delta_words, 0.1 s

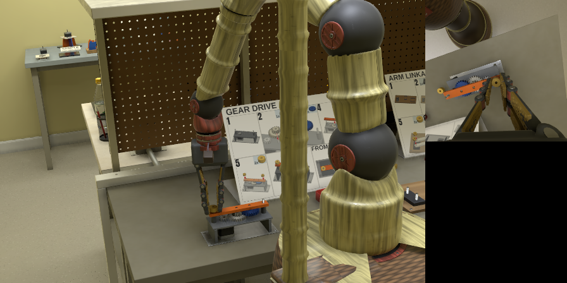R -35 683 1348, 0 100 -2, -100 0 -2, 20. Base. Camera 783, -2 35 94, 100 5 0

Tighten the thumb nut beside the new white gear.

R down 1 away 1 cw 30 tipright 1 close 9 B500500500
